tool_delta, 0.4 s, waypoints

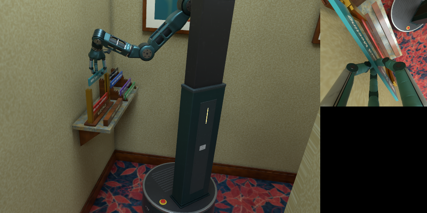R -350 483 1464, -6 100 3, 37 5 -93, 2, tips 0 -6 152, 14 8 152, -6 3 151. Base. Camera 1529, 2 42 91, 100 -5 0

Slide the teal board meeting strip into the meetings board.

R501500515501499500516t500521486i473485481m525486479 B500500500
